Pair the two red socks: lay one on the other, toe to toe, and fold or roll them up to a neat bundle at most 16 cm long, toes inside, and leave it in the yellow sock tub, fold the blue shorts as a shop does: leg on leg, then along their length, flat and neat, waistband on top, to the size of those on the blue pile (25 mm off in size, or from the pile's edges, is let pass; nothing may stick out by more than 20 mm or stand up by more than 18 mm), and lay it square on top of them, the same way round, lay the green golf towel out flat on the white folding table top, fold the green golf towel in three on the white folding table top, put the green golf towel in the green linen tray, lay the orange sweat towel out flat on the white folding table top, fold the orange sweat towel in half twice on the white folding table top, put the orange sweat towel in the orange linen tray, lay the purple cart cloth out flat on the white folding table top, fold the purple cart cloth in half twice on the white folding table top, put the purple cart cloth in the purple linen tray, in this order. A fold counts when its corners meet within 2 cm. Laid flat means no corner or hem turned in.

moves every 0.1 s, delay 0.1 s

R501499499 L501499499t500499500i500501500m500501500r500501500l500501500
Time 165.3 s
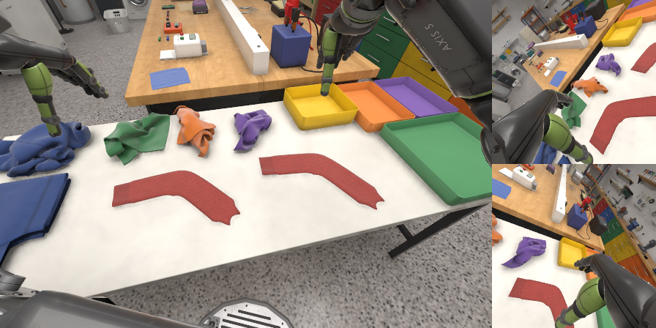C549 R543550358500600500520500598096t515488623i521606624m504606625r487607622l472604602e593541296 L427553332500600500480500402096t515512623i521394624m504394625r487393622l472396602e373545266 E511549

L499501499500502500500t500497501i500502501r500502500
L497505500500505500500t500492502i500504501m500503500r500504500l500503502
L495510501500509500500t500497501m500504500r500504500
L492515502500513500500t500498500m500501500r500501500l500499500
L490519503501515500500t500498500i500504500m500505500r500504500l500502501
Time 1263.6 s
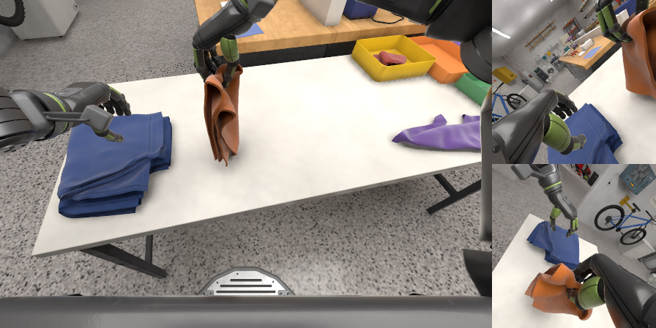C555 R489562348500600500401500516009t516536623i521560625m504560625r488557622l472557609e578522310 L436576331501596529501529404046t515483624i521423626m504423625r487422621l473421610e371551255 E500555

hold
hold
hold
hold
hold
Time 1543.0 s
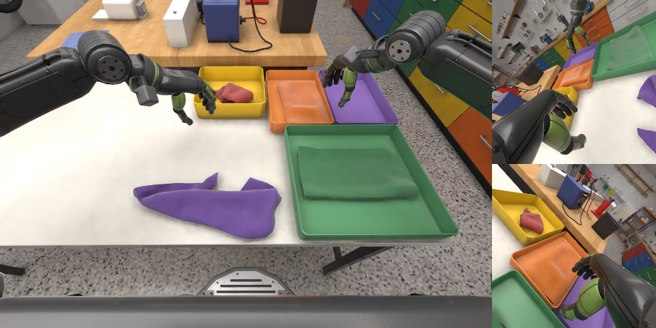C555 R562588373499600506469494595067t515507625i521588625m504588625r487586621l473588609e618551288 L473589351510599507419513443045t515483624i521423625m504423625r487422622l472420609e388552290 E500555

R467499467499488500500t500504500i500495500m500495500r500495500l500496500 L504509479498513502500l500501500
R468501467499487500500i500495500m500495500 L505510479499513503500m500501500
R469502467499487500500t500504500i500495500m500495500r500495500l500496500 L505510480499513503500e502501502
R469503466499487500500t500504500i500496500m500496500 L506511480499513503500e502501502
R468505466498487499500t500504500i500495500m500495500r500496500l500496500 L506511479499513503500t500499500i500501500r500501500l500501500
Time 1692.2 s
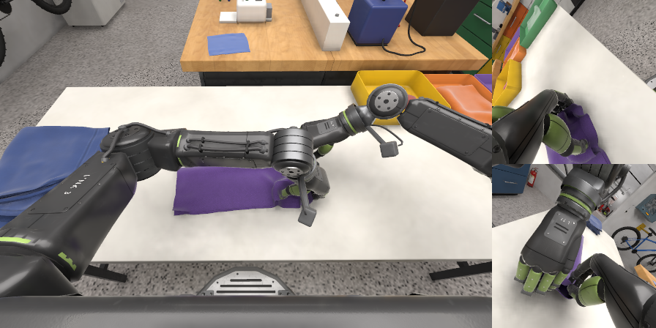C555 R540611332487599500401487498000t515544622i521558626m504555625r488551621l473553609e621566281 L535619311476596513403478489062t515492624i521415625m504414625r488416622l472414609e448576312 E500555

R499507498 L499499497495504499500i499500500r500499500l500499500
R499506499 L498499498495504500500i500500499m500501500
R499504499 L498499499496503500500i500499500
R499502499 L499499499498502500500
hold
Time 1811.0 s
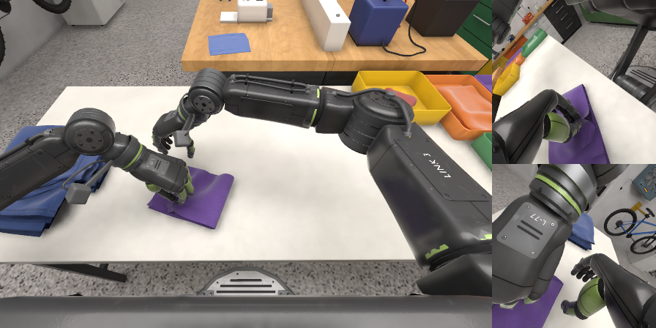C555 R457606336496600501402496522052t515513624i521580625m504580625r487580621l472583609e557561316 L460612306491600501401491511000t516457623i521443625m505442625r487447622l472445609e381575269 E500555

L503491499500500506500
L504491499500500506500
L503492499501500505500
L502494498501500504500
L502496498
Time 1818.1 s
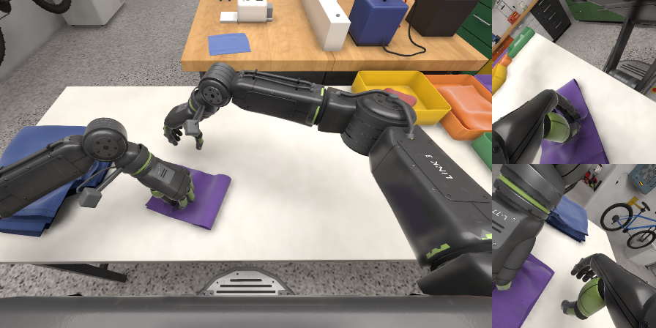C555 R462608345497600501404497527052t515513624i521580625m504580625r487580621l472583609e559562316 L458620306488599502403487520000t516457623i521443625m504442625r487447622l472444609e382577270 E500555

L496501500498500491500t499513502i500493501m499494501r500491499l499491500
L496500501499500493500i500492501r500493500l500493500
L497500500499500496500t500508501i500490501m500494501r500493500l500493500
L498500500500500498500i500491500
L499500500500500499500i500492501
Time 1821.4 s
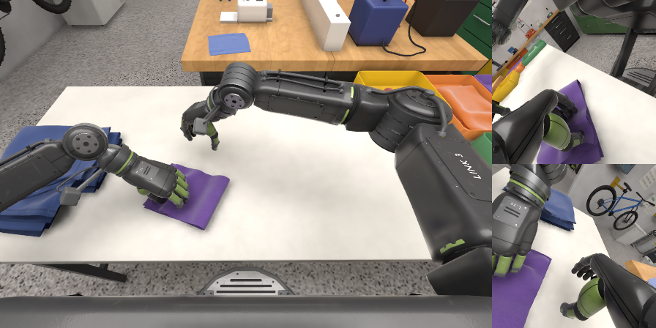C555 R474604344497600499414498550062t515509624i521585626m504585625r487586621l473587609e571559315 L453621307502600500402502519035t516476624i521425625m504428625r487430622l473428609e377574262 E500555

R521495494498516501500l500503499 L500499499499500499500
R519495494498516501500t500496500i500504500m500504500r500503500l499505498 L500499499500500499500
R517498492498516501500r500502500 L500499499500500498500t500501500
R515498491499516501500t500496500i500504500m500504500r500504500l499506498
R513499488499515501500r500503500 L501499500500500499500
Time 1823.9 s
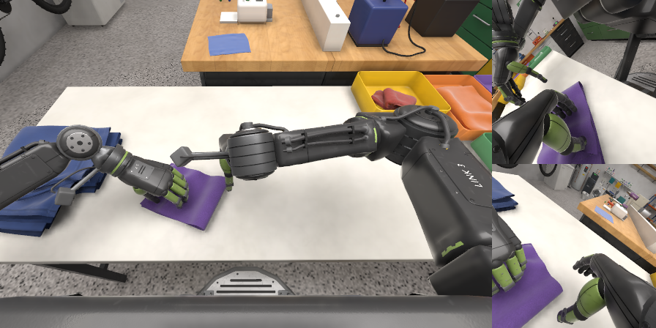C555 R491605321486599500489498599085t515497624i521597626m504596625r487597621l472596606e575566313 L453620307511599498402511519050t515486624i521422625m504421625r487421622l473419609e376573260 E500555

R492507480500514501500e470499504 L500499499500500498500
R487508480501513501500e464497504 L500499500500500498500t501498500
R485508482501512501500e464496504 L501499500500500498500
R486507484501510501500e466495502
R489505487501507501500e473497500 L501499499499500499500
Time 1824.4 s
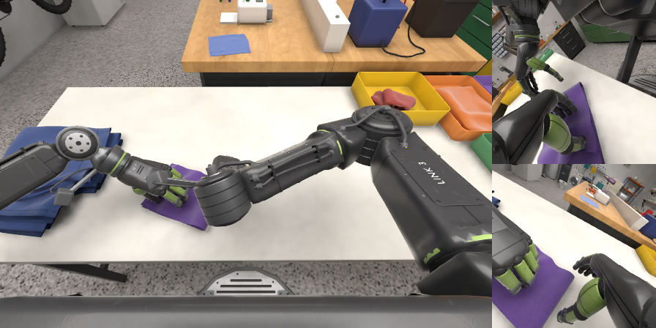C555 R485610311484599506514497599085t515497624i521597626m504596625r487597621l473596606e559567315 L453620308514599498403514519049t515485624i521422625m504421625r487421622l473419609e376573260 E500555

R493504491500505501500e482501499
R496502495500503500500 L502499499500500499500
R499500498500501500500
Lt500499500
hold
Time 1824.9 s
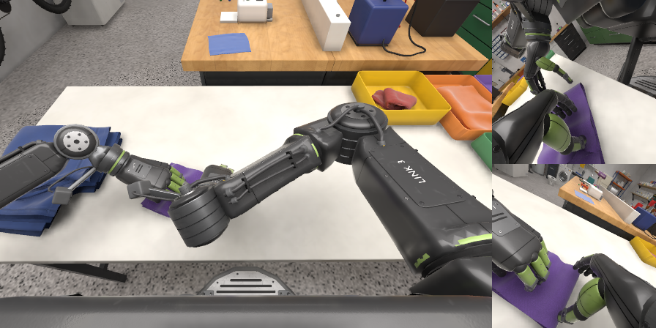C555 R481611307484598508523496597085t515497624i521597626m504596625r487597621l473596606e550566315 L453619307515599497403516519048t515485624i521422625m504421625r487421622l473419609e376573260 E500555

hold
R500499499
R499500499
R497502499499500500500
R497503500 L501500499
R497503500
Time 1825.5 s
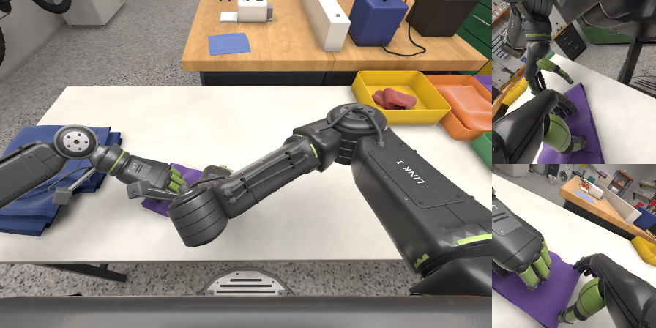C555 R480612307484598507523497597085t515497624i521597626m504596625r487597621l473596606e550566315 L453619307516599497403516519048t515485624i521422625m504421625r487421622l473419609e376573260 E500555

R497503500
R497504500499500500500
R498504500
R498505500 Lt499500500
R498505500
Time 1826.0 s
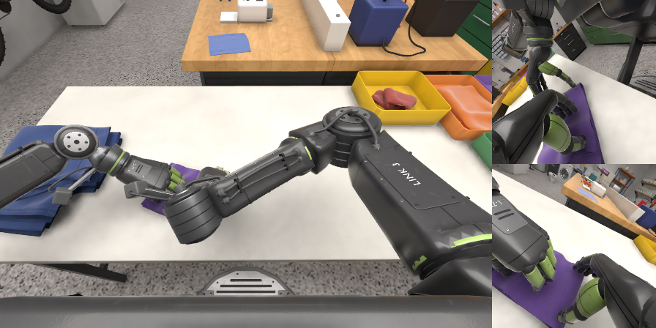C555 R478614308484599506523498597085t515497624i521597626m504596625r487597621l473596606e548567315 L453619307515599497403516519048t515485624i521422625m504421625r487421622l473419609e376573260 E500555

R498505500
R498505500e499508497
R499505500e500511496
R499505501499500501500e501512496
R499505501e500509497
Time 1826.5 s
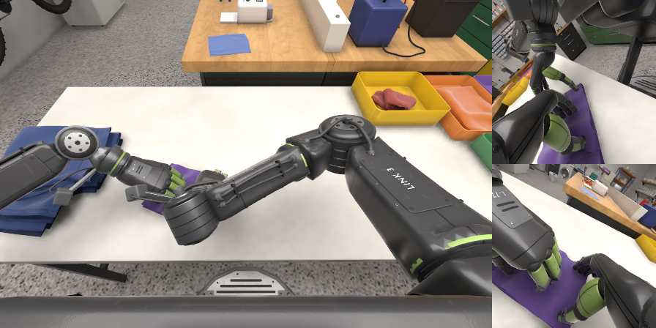C555 R477618308484599506523498597085t515497624i521597626m504596625r487597621l473596606e548572313 L453620307515599497403516519048t515485624i521422625m504421625r487421622l473419609e376574260 E500555

R499504500 Lt500501500
R499503499500500500500
R499502499e499507497
Re500509497
Rt501500500m501500500
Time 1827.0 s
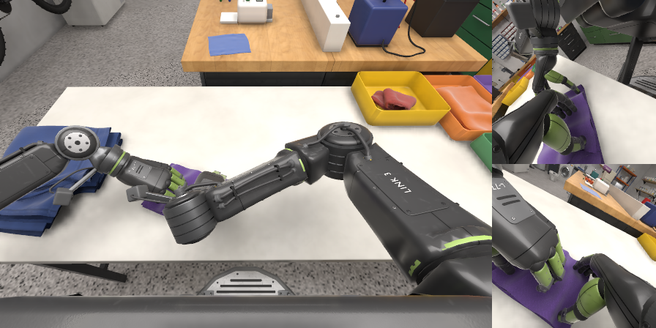C555 R476620309483598505523499597085t514497624i521597626m503597625r487597621l473596606e548575312 L453620307515599497403516519049t515485624i521422625m504421625r487421622l473419609e376574260 E500555

hold
Lt501500500
hold
R501501500m500501501r500500501
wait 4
R501501499t501499500
Rm500500499r500500499
hold
hold
Rr499500500 Lt500500501
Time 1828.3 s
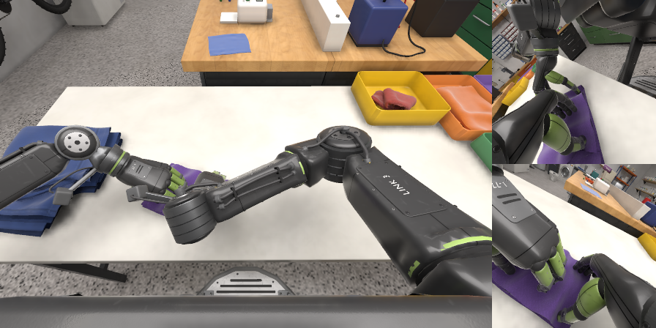C555 R476621309483598505523499597085t515497624i521597626m504597625r488598621l472596606e548576312 L453620307515599497403516519049t515485624i521422625m504421625r487421622l473419609e376573260 E500555

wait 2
L499500500
Rm501499500 L498500500
L497500501
L497500501t500502499
L497500501
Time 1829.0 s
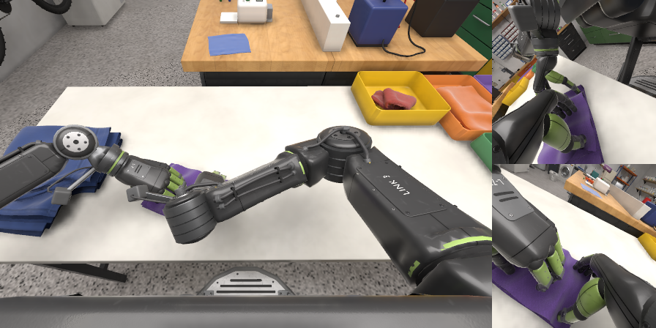C555 R476621309483598505523499597085t515497624i521597626m504597625r487598621l472597606e548576312 L452620308515599497403516520047t515483625i521422625m504421625r487421622l473419609e376573259 E500555

Rm500500501 L497500500
Rr500499501 L497499500t500503500
L497499501t500504500
Rm499500500 L498500501
L498500500t500504500
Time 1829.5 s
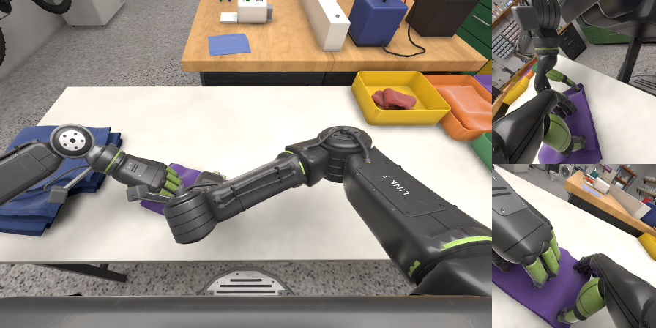C555 R476621309483598505523499597085t515497624i521597626m505597626r488597622l472597606e548576312 L450620308516599497403516519047t515484624i521422625m504421625r487421622l473419609e376573259 E500555

Rt500500499 L499500500
Rr499500500
Rt499500500 Lt500504501
Lt500505501
hold
hold
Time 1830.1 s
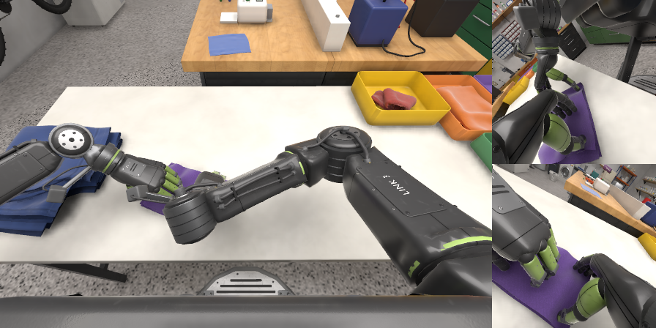C555 R476621309483598505523499597085t515497624i521597626m504597625r487597622l472597606e548576312 L450620309516599497403516519048t515484624i521422625m504421625r487421622l473419609e376572259 E500555

hold
L499500500
Rr500500499 L498500501
L497500501t499505500
L497500501
Rt499500500 L497501501
L497501501
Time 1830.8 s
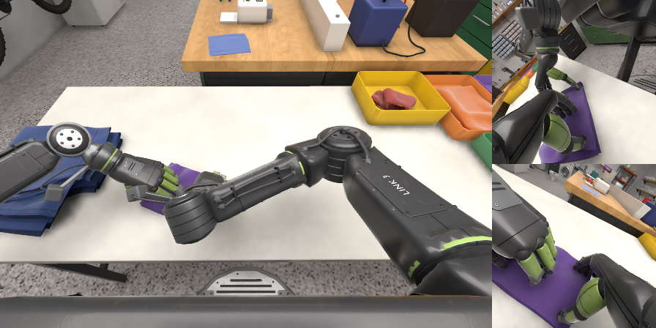C555 R476621309483598505523499597085t515497624i521597626m504597625r487597621l472597606e548576312 L448620309516599497403516519048t515485624i521422625m504421625r487421622l473419609e375572259 E500555

L497500500t500506500
Rr500500501 L497500500
Lt500507500
hold
L500500500t500508500
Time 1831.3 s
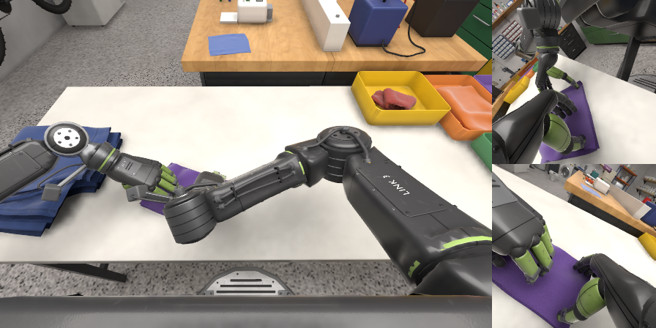C555 R476621309483598505523499597085t516497624i521597626m504597625r487597622l472597606e548576312 L447620310516599497403516519048t515484624i521422625m504421625r487421622l473419609e375572258 E500555

hold
Rt498500500 Lt500508501
R502500500499500500500 L500499500
R502499500497500500500 L500497499
R502499500496500501500 L501496499
R502498500496500501500m500500499 L501495499
R502498500496499501500e504496502 L502495497t501503500
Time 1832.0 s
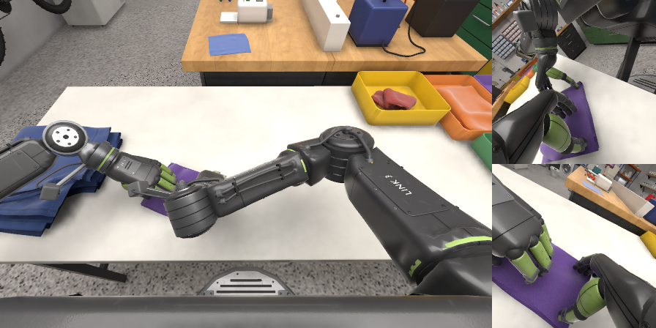C555 R476620309482598501523503597085t514497625i521597626m504597625r487597622l472597606e549576312 L447619309516599497403516519054t515490625i521422625m504421625r487421622l473419609e375571258 E500555

R502498500496499501500t501500500e504492503 L503495496t501496499
R502498499496497501500e505490504 L503496495t500494499
R503498499497495501500r500501499e507490504 L502497493
R504499499498494501500m500500501e508493503 L502498492t500497500
R503499499499494500500 L502498491
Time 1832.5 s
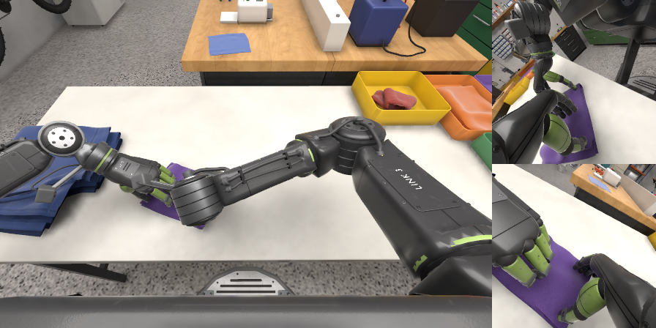C555 R477619309482598493516510598085t515497625i521597626m504597625r488597621l472597606e553571314 L448617307516599497403516519050t515486624i521422625m504421625r487421622l473419609e374569256 E500555

R503499499500494500500 L503499490
R503500498501495500500 L504500489
R503501498502496500500 L503502490
R502501498503497500500r500500501 L502502493
R501502498504498500500 L502502496
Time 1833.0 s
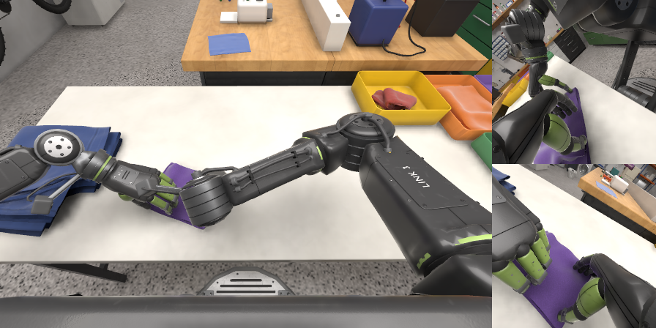C555 R478619308483598494508507599085t515497625i521597626m504597625r488598621l472597606e555570314 L449618302516599497403516519049t515485624i521422625m504421625r487421622l473419609e373567254 E500555

R501502498504499500500r500499501 L502502498
R501502498504500500500 L501501499
R501502498504500500500 L501501500
R501502498503500500500
R500502499502500500500 L501500499
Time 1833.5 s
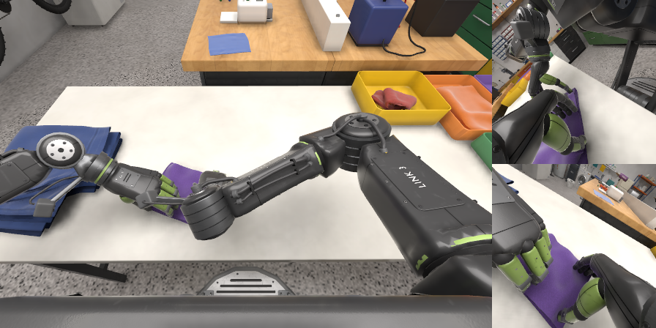C555 R478620308483599501506500600085t515497624i521597626m504597625r488597622l472597606e554570314 L449619302516599497403516519049t515485624i521422625m504421625r487421622l473419609e373568254 E500555

R500502499
Rt501500500
R501502499501501500500
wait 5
R501501499
Rt502501500
hold
hold
R500501499501500500500
hold
Rt501501501
R501501499
hold
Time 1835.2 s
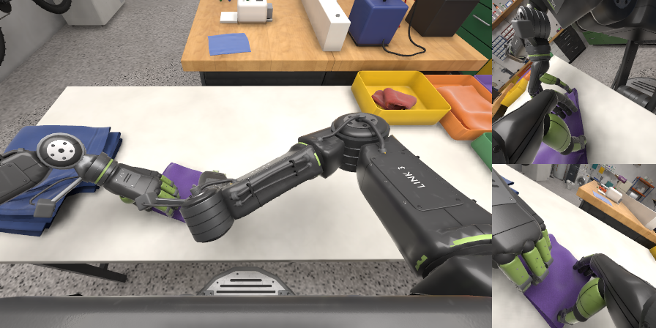C555 R478620308483599502506499600085t515497624i521597626m504597625r488597622l472597606e554570314 L449619302516599497403516519049t515485624i521422625m504421625r487421622l473419609e373568254 E500555

L500496499
L499493499
Rr500497500l500498501 L498491499
Rt500505501i500498501m500499500r500495500l500497501 L498491500
Rt500507501i500496501m500498500 L496492500
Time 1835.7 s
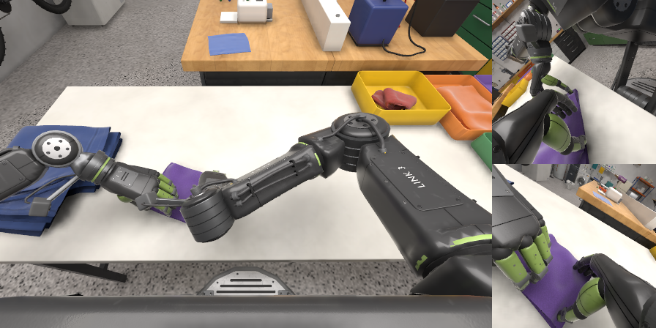C555 R478620308483599502506499600085t515497625i521597626m504597625r488597622l472596606e554570314 L448617301516599497403516519049t515485624i521422625m504421625r487421622l473419609e372566253 E500555

Rt500507501 L494493501500500499500
Rt500507501i500497500m500498500 L493494501499500497500
Rr500499500l500499501 L492495502499500497500
Rt500502500 L490495503499500496500
Rt500499500i500501500r500498500 L488495504499500495500
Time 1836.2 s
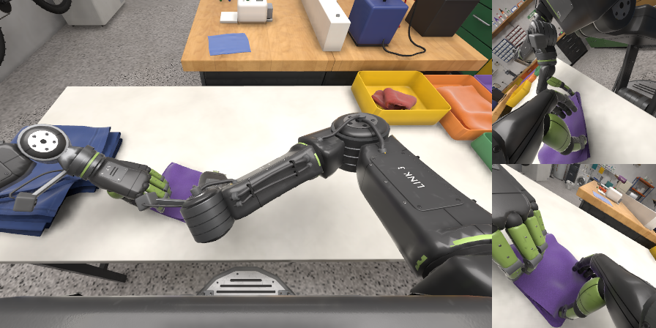C555 R478620308483599502506499600075t515503626i521592626m504595625r488593622l472594607e554570314 L445613302519598496404519519049t515485624i521422625m504421625r487421622l473419609e372564252 E500555

Rt500498499 L486496505499500495500
Rt500497499i500502499 L486497505499500494500
Rt500497499m500501500 L486498505499500494500
Rm500500499r500498500l500499500 L488499504499500495500
Rt500499500m500499500l500498501 L491499503499500496500
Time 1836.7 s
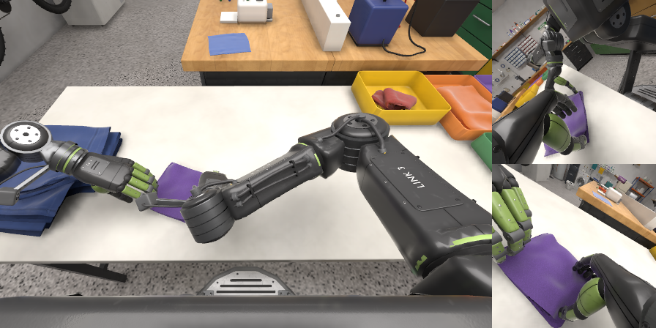C555 R478620308483599503506498600078t515501625i521594626m504594625r488591622l472592608e554570314 L437612305530595495406530519049t515485624i521422625m504421625r487421622l473419609e371562249 E500555

Ri500499500r500498500 L494499502
L498499501500500499500
hold
Rt500499500
hold
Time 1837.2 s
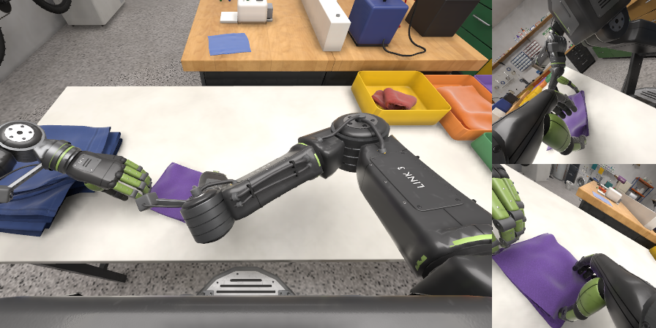C555 R478620308483599503506498600078t515501625i521593625m504594625r488590622l472590609e554570314 L434612306534594494408534518049t515485624i521422625m504421625r487421622l473419609e371562249 E500555

Lt500499500r500501500l500501500
L502499499500500502500t500495500i500502500m500501500
L504500499500501504500t500496500i500504500m500504500r500504500l500504500
L506501499501502506500t500495499i500503500m500501500
L506502499502502507500t500497500i500504500m500504500r500505500l500503500
L507503500502502508500i500501500m501500500l500504500
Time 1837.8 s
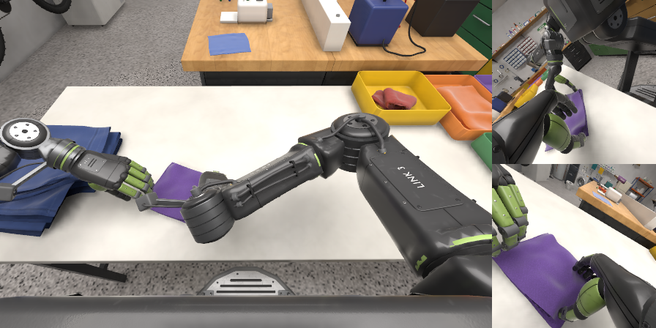C555 R478620308483599503506498600078t515501625i521593625m504594625r488590622l472590609e554570314 L436612306527596494406528521041t515480624i521425625m504424625r487425622l473422609e371563251 E500555

L507503499501502508500t500494500i500503500m500502500r500504500l500505500
L507504499501502508500t500497500i500504500m500504500
L506505499502502507500t500496499i500503500m500502500r500503500
L505505499502501507500t499500500i500503500m500504500
L505505499502500506500t500496500m500501500r500501500
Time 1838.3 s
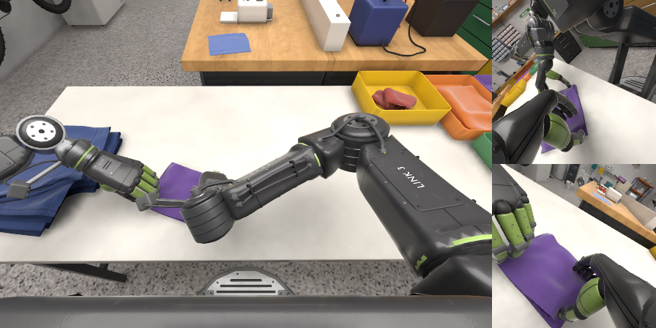C555 R478620308483599503506498600078t515501625i521593625m504594625r488590622l472590609e554570314 L438616306513599496404514525032t516475624i521429625m504428625r487430622l473427609e373566254 E500555

L505506500502500506500t500490498i500505499m500502499
L504507500502500505500t500499500i500501500m500501500
L503506499501500504500t500504500i501499500
L503506498501500504500m500501501
L502505499t500504501
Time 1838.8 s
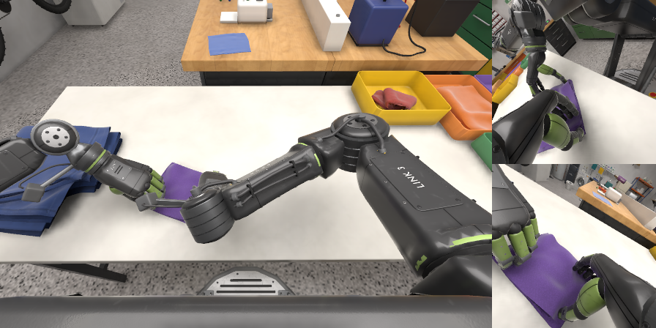C555 R478620308483599503506498600078t515501625i521593625m504594625r488590622l472590609e554570314 L439620307503600498403504525028t515474624i521431625m504430625r487430622l473427609e374568256 E500555

Lm500499500r500503500l499504500
L501501499500500501500t500495500i500502500m500500499r500505500l499506500
Lt500492499i499503500m500501500
Lt500494499l500503500
Lr500502500l500502500
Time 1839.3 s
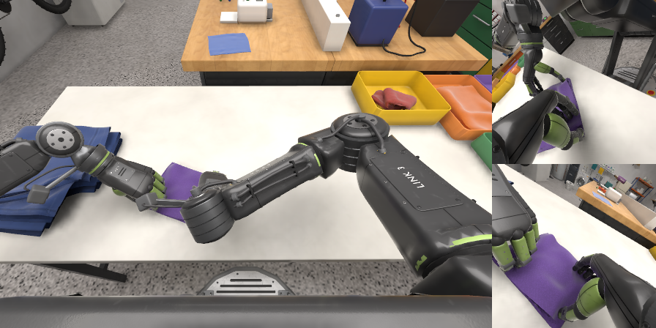C555 R478620308483599503506498600078t515501625i521593625m504594625r488590622l472590609e554570314 L440621306501600499403502525024t515471624i521432625m504431624r487435622l472433609e374569256 E500555

Lt500501500i500501500m500501501r500502500l500502500
hold
Lt500502500
Lr500501500l500501500
hold
Lt500501501
Lt500501501
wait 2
L501500499
L503500499t500502500i500499500m500499500r500498500l500498500
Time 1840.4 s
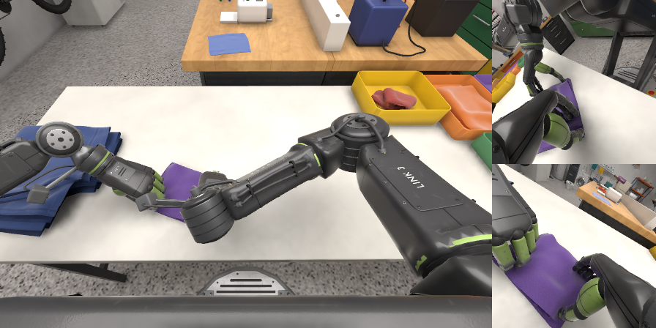C555 R478620308483599503506498600078t515501625i521593625m504594625r488590622l472590609e553570314 L440621306502600499403502525025t515472624i521433625m504432625r487438622l472436609e374569256 E500555

L503501499t500504500i500496500m500497500r500493500l500493500
L503500499t500506500i500494500m500494500r500490500l500490500
L503500498t500507500i500492501m500492501r500490500l500490500
L503500498i500492501m500492501r500493500l500493500
L503500498t500505500i500492501m500492501r500495500l500495500
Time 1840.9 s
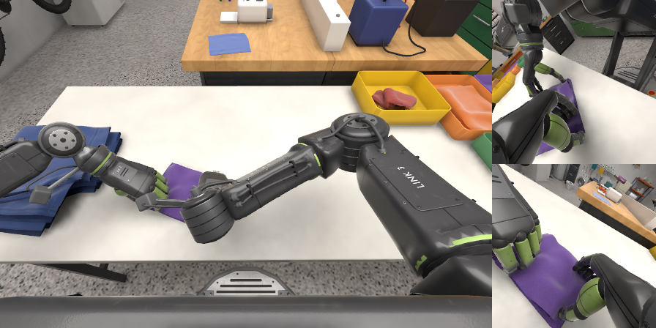C555 R478620308483599503506498600078t515501625i521593625m504594625r488590622l472590609e554570314 L441621306501600499403502525036t515479624i521428625m504428624r487427622l472425609e374570257 E500555

L503500498i500493500m500493501
Li500494500m499494501
L502501499
hold
Li501499500
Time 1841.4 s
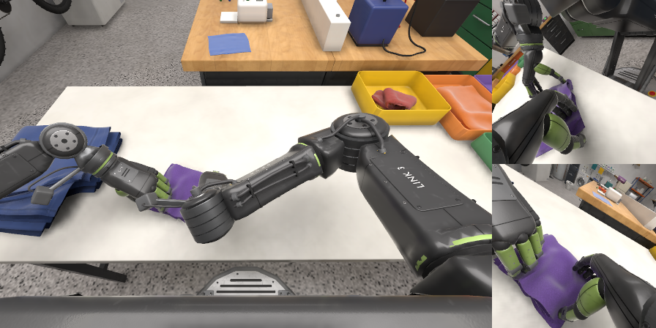C555 R478620308483599503506498600078t515501625i521593625m504594625r488590622l472590609e554570314 L442621306502600499403502525046t515483624i521421625m504422625r487424622l472422609e374570257 E500555

Li501500500m500498501
R502500499 Li501501500
R504500498
R505500498 Li500502500m500499501
R505500498 Lm500499502
R504500498 Li500502500
R504500498 Li500502500
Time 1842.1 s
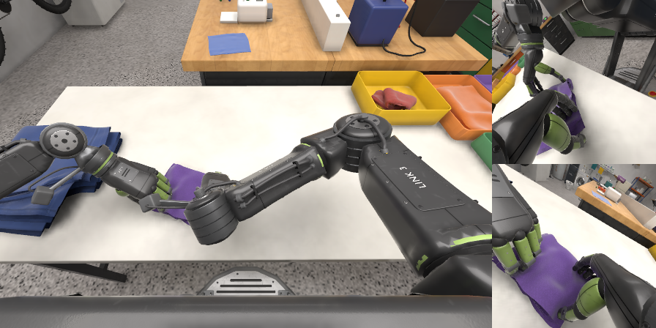C555 R479620307483598503507498600078t516500625i521593625m504594625r488590622l472590609e555571314 L442621306502600499403502525045t515483624i521422625m504423625r487424622l472422609e374570257 E500555

R505500498 Li500502500m500499501
R505501498 L500501499
R504500498
R505500498 Li500501500
R505500499
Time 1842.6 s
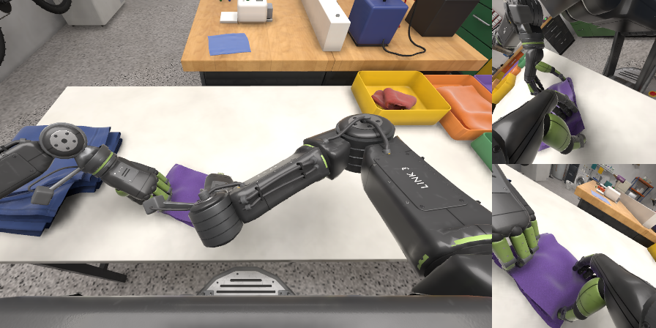C555 R481620307483599503506498600078t516500625i521593625m504594625r488590622l472590609e556571314 L442621306502600499403502525044t515483624i521424625m504424626r487424622l472422609e374570257 E500555

R504500499
R503500499 Lm500499500
hold
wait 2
R501497499
R502494499
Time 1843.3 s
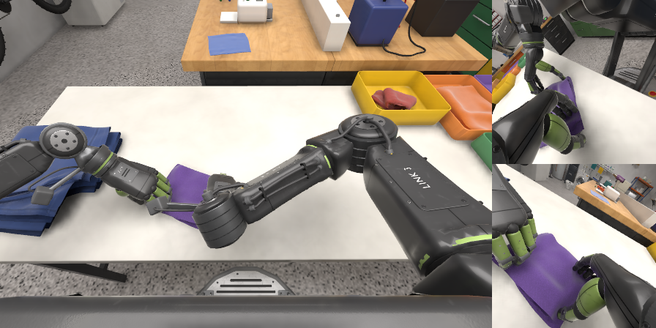C555 R483620306483599503507498600079t516500625i521593625m504593625r488590622l472590609e557571314 L442621306502600499403502525044t515483624i521424625m504423625r487424622l472422609e374570257 E500555

R502491500
R503489500 Li499500500
R505487501500498500500 Lm500500501
R507487502500496499500t500497499i500504500m500503500r500508500l500507497
R508488504500494499500
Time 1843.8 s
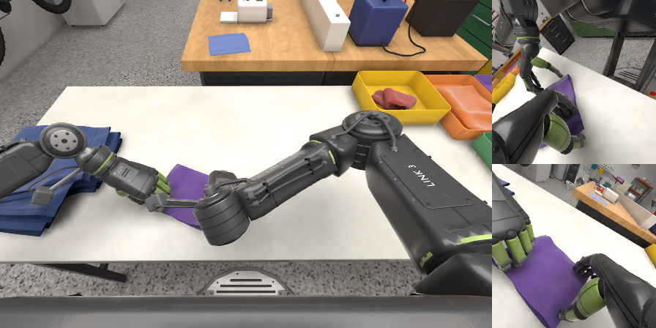C555 R484616307483599502505498600079t515500625i521593625m504594625r488589622l472590609e559569315 L442621306502600499403502525044t515483624i521424625m504423625r487424622l472422609e374570257 E500555

R509489505500492498500i500503500m500503500
R510490506500489498500t500499500
R511490507499488498500 Li501500500
R512492508499488498500e524484499
R511494507500489498500
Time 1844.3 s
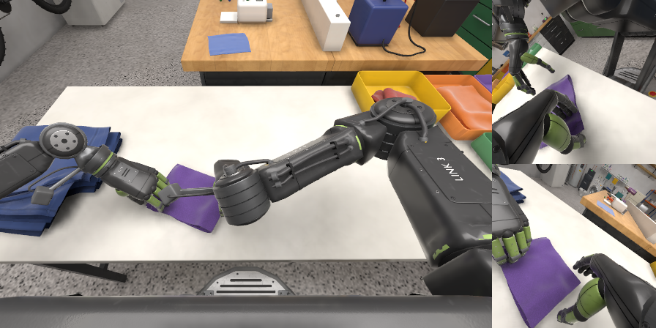C555 R489610310487599499488499599085t515497624i521597625m504597625r488597622l473595607e569562316 L442621306502600499403502525044t515483624i521424625m504424626r487424622l472422609e374570257 E500555

R508495506500492498500
R506497504500494499500 Lm499500500
hold
hold
hold
